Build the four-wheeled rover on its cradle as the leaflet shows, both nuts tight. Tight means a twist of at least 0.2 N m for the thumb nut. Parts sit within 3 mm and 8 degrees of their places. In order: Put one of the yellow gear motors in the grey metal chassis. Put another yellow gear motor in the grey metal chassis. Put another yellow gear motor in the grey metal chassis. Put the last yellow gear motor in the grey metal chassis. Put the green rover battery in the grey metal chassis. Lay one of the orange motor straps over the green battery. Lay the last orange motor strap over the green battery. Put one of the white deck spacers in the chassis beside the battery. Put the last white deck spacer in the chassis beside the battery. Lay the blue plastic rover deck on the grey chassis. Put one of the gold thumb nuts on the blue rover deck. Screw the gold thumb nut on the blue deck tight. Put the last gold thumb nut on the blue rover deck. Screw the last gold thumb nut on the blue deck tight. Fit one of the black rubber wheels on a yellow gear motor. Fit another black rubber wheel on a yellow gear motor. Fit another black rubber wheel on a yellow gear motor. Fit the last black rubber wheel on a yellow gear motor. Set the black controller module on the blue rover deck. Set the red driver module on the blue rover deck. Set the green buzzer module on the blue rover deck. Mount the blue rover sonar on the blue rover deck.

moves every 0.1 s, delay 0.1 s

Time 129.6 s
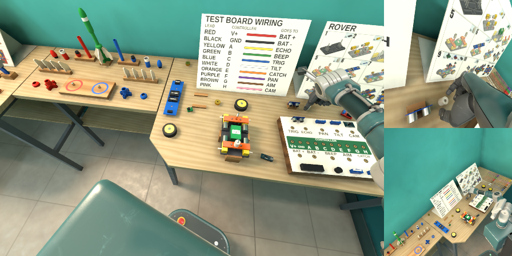C559 R624644366500600500580500560020t515522624i515571625m507544574r490540566l479539559e594574270 E528558

R499501499
hold
hold
Rt500502500i500499500
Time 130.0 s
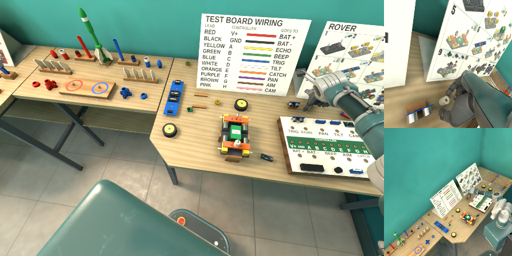C559 R624645366501600500580499560020t515522624i515571625m507544574r490540566l479539559e594574270 E528558

Rt500504500i500496500
hold
Rt500504500i500496500
Rt500503500i500496500
Rt500503500i500496500
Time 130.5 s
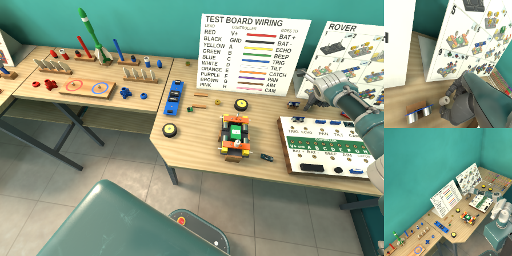C559 R624645366501600500580499560013t515527624i515567625m507543574r490540566l479539559e594574270 E528558

Rt500503500i500496500
Rt500503500i500496500
Rt500503500i500496500
Rt500503500i501496500
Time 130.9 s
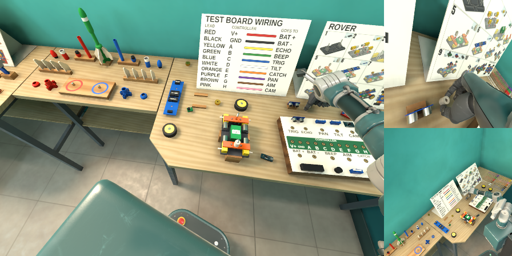C559 R624645366501600500580499560007t515530624i515562625m507543574r490540566l479539559e594574270 E528558

Rt500504500i501496500
Rt500503499i500497499
R498499499t501509497i501491496m500500497r500500497l500500498
Rt501515495i502485494
Rt501516495m500500497r500500497l501500497
